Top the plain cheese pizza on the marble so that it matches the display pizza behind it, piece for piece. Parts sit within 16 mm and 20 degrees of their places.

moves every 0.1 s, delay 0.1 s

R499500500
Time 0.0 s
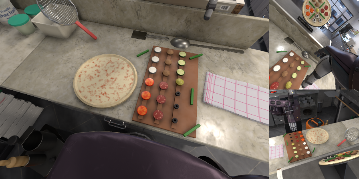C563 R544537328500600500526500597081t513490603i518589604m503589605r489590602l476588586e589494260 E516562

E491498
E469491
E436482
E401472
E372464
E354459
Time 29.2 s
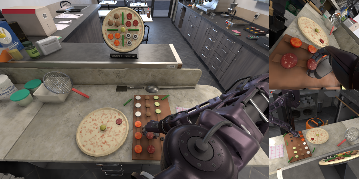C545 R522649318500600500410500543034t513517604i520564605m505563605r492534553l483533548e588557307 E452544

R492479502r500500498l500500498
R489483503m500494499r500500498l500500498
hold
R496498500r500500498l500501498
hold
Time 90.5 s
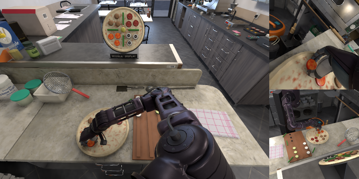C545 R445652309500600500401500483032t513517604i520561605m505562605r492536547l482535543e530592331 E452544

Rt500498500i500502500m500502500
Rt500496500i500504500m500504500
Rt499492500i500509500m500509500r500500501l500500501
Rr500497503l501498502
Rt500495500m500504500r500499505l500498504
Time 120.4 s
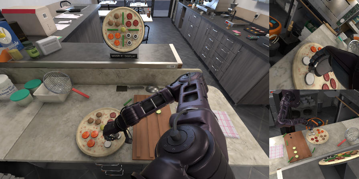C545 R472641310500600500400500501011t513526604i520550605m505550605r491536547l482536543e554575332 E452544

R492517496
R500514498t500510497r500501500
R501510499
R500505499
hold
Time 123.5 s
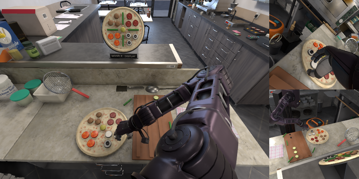C545 R492639310500600500400500501029t513519604i520560606m505560606r492534555l482533550e568563327 E452544

R554500503
R554501504
R556501504
R555501504
R552503503
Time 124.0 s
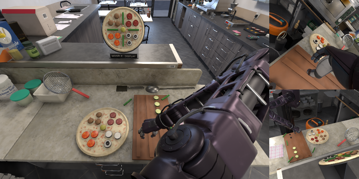C545 R520639313499600500400499501029t513519604i520560606m505560606r492533556l482533550e582544315 E452544

R545508502
R533516502
R518519502
R507519502
R500515500
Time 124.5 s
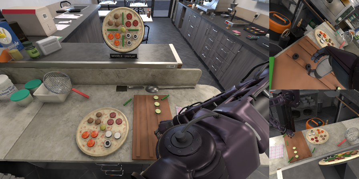C545 R538645314499600500400499501029t513519604i520560606m505560606r492533556l482533550e589542305 E452544

R498512500
R498507499
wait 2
R499500500
hold
Rt500504501i500494500m500494500
hold
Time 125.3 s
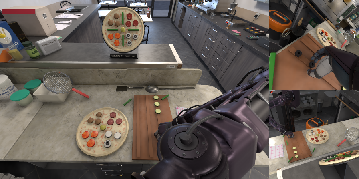C545 R538650314500600500400500501029t513519604i520560606m505560606r492533556l482533550e589547305 E452544

Rt500504500i500494500m500494500
Rt500506500i500494500m500494500
Rt500506500i500494500m500494500
Rt500505500i500494500m500494500
Rt500501500i500495500m500493499
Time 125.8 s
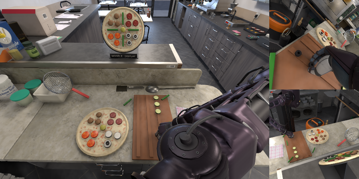C545 R538650314500600500400500501015t513525605i520552606m505552606r492533556l482533550e589547305 E452544

Rt500505499i499497499m500497498
Rt501510497i499496498m500495497r500501499l501500499
Rt501515495i498495497m499494496r500500497l501500498
R500499500t502515495i498493497m499492496
R499491500t502513496l501500498
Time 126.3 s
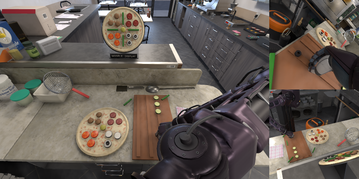C545 R538650314500600500400500501012t512527605i521551606m506551606r492534555l482533549e590547305 E452544

R498482500r500500498l500500498
R493479499r500500498
R488482500500499500500t501512496m500493497r500500498l500500498
R489489500
Rr500500498l500501498
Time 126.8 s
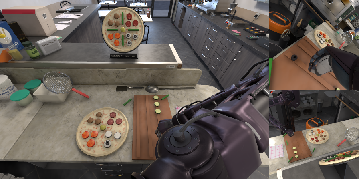C545 R536642314500600500400500500011t513527605i520551605m505550605r492533551l482533546e588540306 E452544

R498499500
hold
Rt500513496m500494498r500501498l500501498
R492499500
R481498502
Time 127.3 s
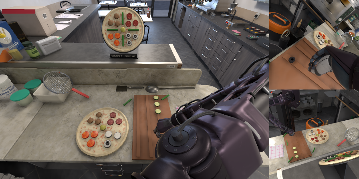C545 R535641314500600500400500500011t513527604i520551605m505550605r492533549l482534544e588539306 E452544

R466498503
R454498505m500493497r500501499
R446498505
R443498505
R441499505
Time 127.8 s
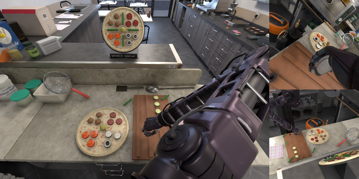C545 R518640316500600500400500500011t512527604i520551605m505551606r492535547l482535543e580543317 E452544

R442499505501501500500r499501500
R442499505
R443498505e483552509
R443499505500500501500e475552509
R444500506
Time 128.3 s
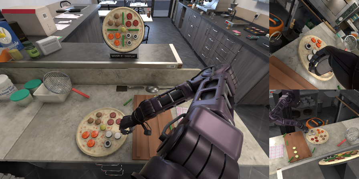C545 R489641318501600500400501501011t512527604i520550605m505551606r491536547l482535543e570564326 E452544

R450505504
R459509503
R472513502
R487516500
R497515499
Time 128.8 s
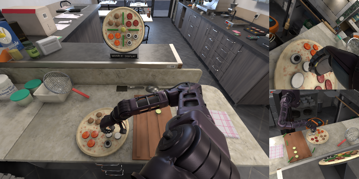C545 R467644320500600500400500501011t512527604i520550605m505551606r491536547l482535543e554584329 E452544

R501512499
R500508499
hold
hold
hold
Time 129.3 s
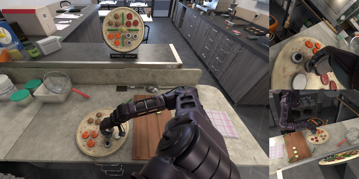C545 R466649320500600500400500501011t512527604i520550605m505551606r491536547l482535543e553588328 E452544

hold
Rt501506498i500496499m500496498
Rt500501500i500499500m500499500
Rt500498500i500502500m500502500
Rt500496500i500505500m500505500
Rt500492500i500510500m500510500r500500501l500500501
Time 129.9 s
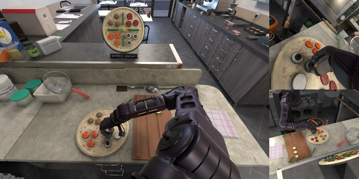C545 R466649320500600500400500501014t512525605i520551606m505552606r491536547l482535543e553587328 E452544

Rt500492500m500509500r500499504l500498504
Rt500496500m500505500r500499503l500499503
Ri500501500r500499505l501499505
Rr500500503
Rl501499503
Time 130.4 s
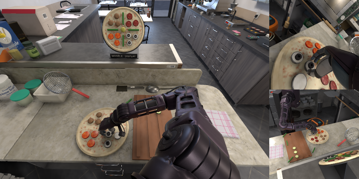C545 R466649320500600500400500501030t512518605i520560606m505561606r491534552l482533547e553587328 E452544

R501493499r500500502l500499502
R502481498l500500501
R512475495l500500501
R530477490r500499501
R546485486
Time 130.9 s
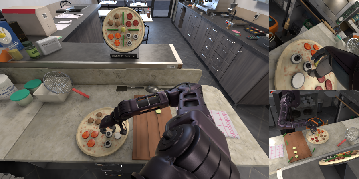C545 R470642319500600500400500501029t512518605i520560606m505561606r491534555l482533550e556584329 E452544

R553493483
R555498482
R554500483
R553500483
R554500482
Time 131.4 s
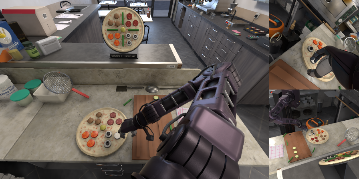C545 R496639312499600501400499501029t512518605i520560606m505561606r491534555l482533550e571559325 E452544

R555500482
R556500483
R556501483e534481459
R555503483500499499500e541489446
R547508484
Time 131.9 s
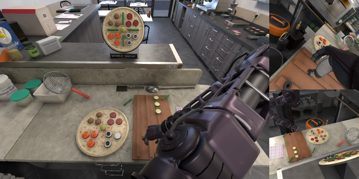C545 R524639304499600501400499501029t512518605i520560606m505561606r491534555l482533550e582541314 E452544

R535515487499500499500
R520520492
R507520497
R500516500
R498512501
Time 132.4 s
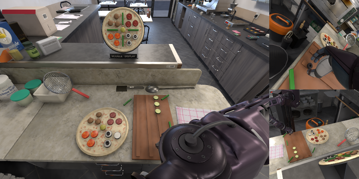C545 R537647300500600500400500501029t512518605i520560606m505561606r491534555l482533550e595547294 E452544

R499507500
hold
hold
R498500500
hold
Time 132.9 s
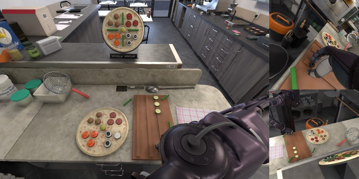C545 R538650300500600500400500501029t512518605i520560606m505561606r491534555l482533550e595550295 E452544

Rt501506500i500494500m500494500
hold
Ri500494500m500494500
Rt500505500i500494500m500493500
Rt500504500i500494500m500494500
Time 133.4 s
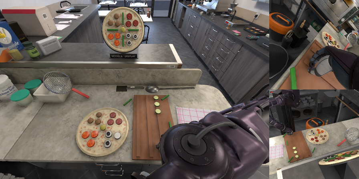C545 R538650300500600500400500501018t513524605i520554606m505555606r491534555l482533550e595550295 E452544

Rt500504500i500493500
R499498500t500501500i499496500m500497499
R499491500t500506498i499496498m500495497
R498483500t501511497i498495498m500494497r500500498l500500498
R493479501t501514495i499495497l501500498
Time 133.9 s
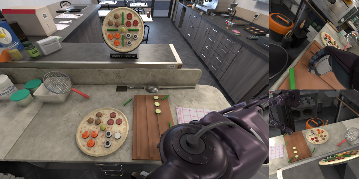C545 R537647300500600500400500501012t512525605i520549606m505551606r491534555l482533550e595549295 E452544

R488481503t502515496i499494498m500494498r500500497
R489489503l501501498
Rt501513496i498493498r500500498
Rm499493497r500500498l500500498
hold
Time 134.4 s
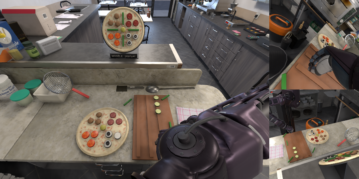C545 R535641301500600500400500501011t513527605i520550606m506551606r491534552l482533547e593542298 E452544

R499499499r500500498l500500498
hold
Rr500501498l500501498
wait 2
Rr500501498l500501499
Re500501499
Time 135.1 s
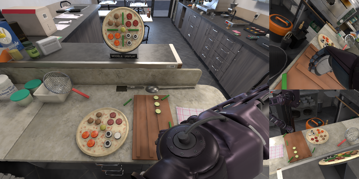C545 R535641301500600500400500501011t513527605i520550606m505551606r492534549l482534544e593542298 E452544

Re501500499
R496500500500499500500
R487499504500497500500
R474498508500494500500e480500535
R461497513500492500500e475504541
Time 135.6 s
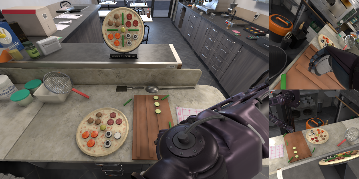C545 R533641302500600500400500499011t513527605i520550606m505551606r492535547l482535543e591542301 E452544

R452498516500492499500e471510542
R448498516500492500500e467514541
R447499513500492500500e466515539
R450499513500493500500e474520527
R454499515501494500500
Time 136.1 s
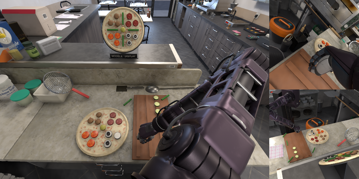C545 R512640308500600500401500486011t513527605i520550606m505551606r492535547l482535543e576546321 E452544

R453499515500493501500
R451500516500493501500
R448500516500492501500
R453504514501492500500t500512496m500494498r500501500e478555503
R463510511501492500500
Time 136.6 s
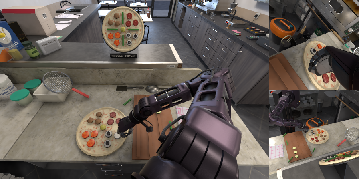C545 R488640315500600500404500474011t513527605i520550606m505551606r492535547l482535543e569568326 E452544

R478515506
R490517501500498501500
R499514499
R501510499
R500506499
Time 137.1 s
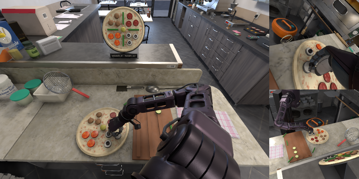C545 R478647318500600500406500466011t512527604i520550606m505551606r492536547l482535543e562582326 E452544

hold
hold
hold
Rt500510497i499494498m500494498
Rt500504499i500498499m500498499
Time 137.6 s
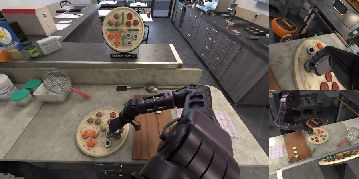C545 R478649318500600500406500466011t512527604i520550606m505551606r492536547l482535543e562583325 E452544

Rt500499500i500501500m500501500
Rt500497500i500503500m500503500
Rt500495500i500505500m500505500
Rt501492500i500509500m500508499r500499503l500499503
Rt501495500i500507500m500506499
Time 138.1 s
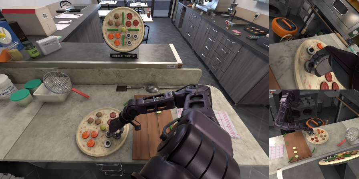C545 R478649318500600500406500466019t512523605i520554606m505555606r492536547l482535543e562583325 E452544

Rt501498500i500504500m500503499r500498504l501499505
Rr500499504
Rt500501500m501499500r500499504l501499503
R499498499r500500504l500499502
R501489499500501499500r500500502l500500501
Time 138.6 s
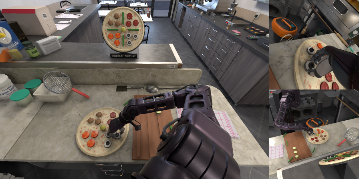C545 R478649318500600500406500466027t513520605i520559606m505559605r492534553l482533549e562583325 E452544

R505478498500503499500l500500501
R520477493500509500500
R535483488501515500500
R541491486500516500500
R538496486500515500500
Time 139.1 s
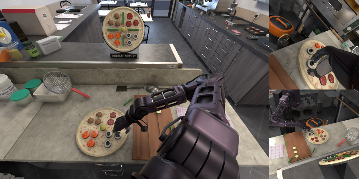C545 R488640316500600501402500481026t513520605i520559606m506559605r492534555l482533550e569570326 E452544

R534499487499513500500
R533500486499513500500
R532500488499513500500
R535500488500514500500
R540500487500516500500
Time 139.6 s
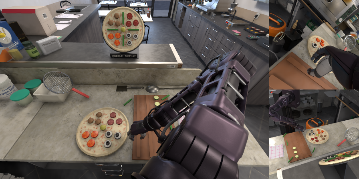C545 R506640310500600500400500504026t513520605i520559606m506559605r492534555l482533550e573549324 E452544

R546500484500518500500
R549500483500519500500
R550500482500519500500
R549501483499519499500
R549502483499520499500
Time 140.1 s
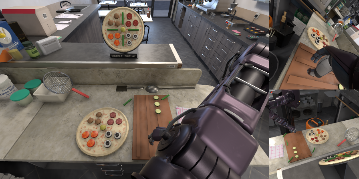C545 R530640303499600501407499536026t513520605i520559606m506559605r492534555l482533550e580540316 E452544

R546503484499519500500
R541504485500519500500e500508503
R533505489500519499500e496514509
R525504492500518499500e495516510
R513503495500512499500e497512506
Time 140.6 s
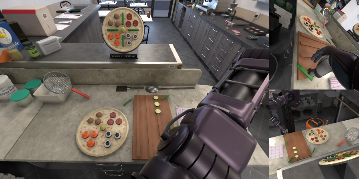C545 R551642296500600500424500565026t513520605i520559606m506559605r492534555l482533550e581541316 E452544

Re499505503
hold
hold
hold
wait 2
R497500501
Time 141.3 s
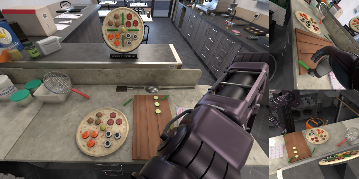C545 R554643295500600500429500570026t513520605i520559606m506559605r492534555l482533550e580545317 E452544

hold
hold
hold
R499507500500501500500
R499515500
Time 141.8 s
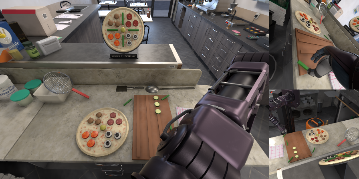C545 R553643296500600500429500570026t513520605i520559606m506559605r492534555l482533550e580545317 E452544

R499517500
R499514500
R498510499
R498508499
hold
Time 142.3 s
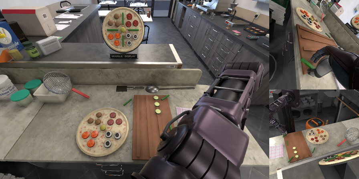C545 R553650296500600500429500571026t513520605i520559606m506559605r492534555l482533550e579553319 E452544

R499502500
hold
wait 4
R500499499
hold
hold
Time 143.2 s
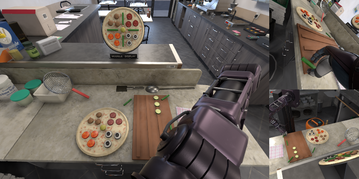C545 R553651296500600500429500571026t513520605i520559606m506559605r492534555l482533550e579554319 E452544

hold
Rt500505500i500493500m500495500
hold
Rt500505500i500493500m500495500
Rt500504500i500493500m500495500
Rt500504500i500493500m500495500
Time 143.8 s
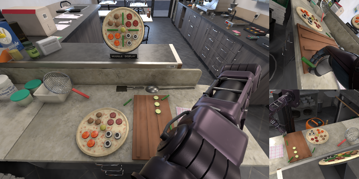C545 R554651296500600500429500571016t513525605i520552606m506554605r492534555l482533550e579554319 E452544

Rt500504500i500493499m500495500
Rt500505500i500493499m500494500
Rt500501500i500498500m500494500
R498495500t500503499i499498499m500499499
R498486500t501508497i498496498m499498498
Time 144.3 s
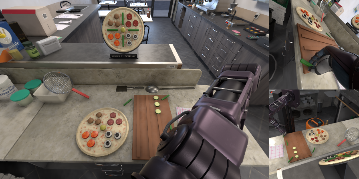C545 R554651296500600500429500571008t513526605i521546606m506547606r492534555l482533550e579554319 E452544

R496480501t501513495i498494497m499497497r500500498l500500498e501477498
R491479503t501514495m499495497l501500498
R489485503t501513496i499493497r500500497
R493492502l501500498
Rr500500498
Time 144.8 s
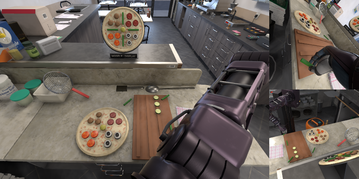C545 R551642297500600500429500571006t512529604i520546605m505548605r492534553l483533548e579545318 E452544

R499500500
Rr500500498l500500498
R497500500500499500500
R490498503500492500500
R481497507500485500500r500500498l500501498
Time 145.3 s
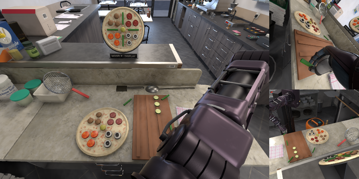C545 R550642297500600500428500570006t512528604i521545605m505548605r492534550l482533545e579544318 E452544

R476497510500481500500
R475497510500480500500
R475497510500479500500
R475497510500480500500t502513496r500501499l500501499
R474498511500480500500
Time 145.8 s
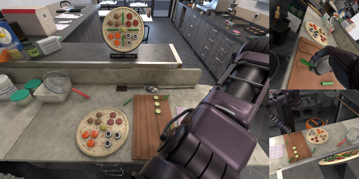C545 R539640302500600500409500542006t512528604i521545605m505548605r492534548l482534544e579538317 E452544

R474499510500480500500
R475499510500480500500
R475499510500480500500r499501499
R474499510500480500500
R474500510500480500500
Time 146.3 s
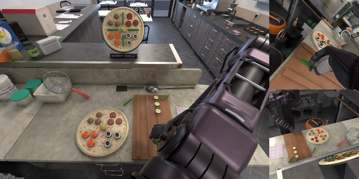C545 R527640307500600500400500507006t512529604i521545605m505548605r492535547l482535543e578537318 E452544

R474500509500480500500
R474500510500480500500
R474500509500481500500
R473500510500480500500
R473500509500480500500
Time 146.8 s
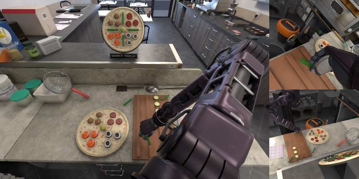C545 R515640312500600500404500472006t512529604i521545605m505548605r491535547l482535543e574541322 E452544

R473499509500480501500
R474499509500481500500
R474499509500480500500
R475500509500480500500
R475500509500480500500
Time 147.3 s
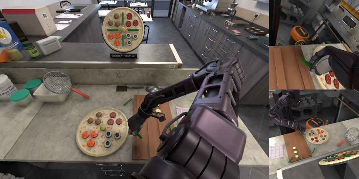C545 R502640317500600500420500440006t512529604i521545605m505548605r491535547l482535543e572555325 E452544

R475500510500480500500t503513496i497492497m500495498r500501500e480536508
R475500510500480500500e476532509
R475500509501480500500
R475500509501480499500
R475500509500480499500
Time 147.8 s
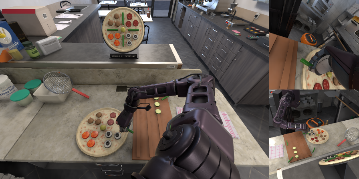C545 R490640322500600500445500416006t512529604i520546605m505548605r491536547l482535543e562573329 E452544

R475501509500479500500e462519510
R476503509500479500500e461511511
R476505509501480500500e460503512
R479510508501480500500e460502510
R482514507501482500500e461498509
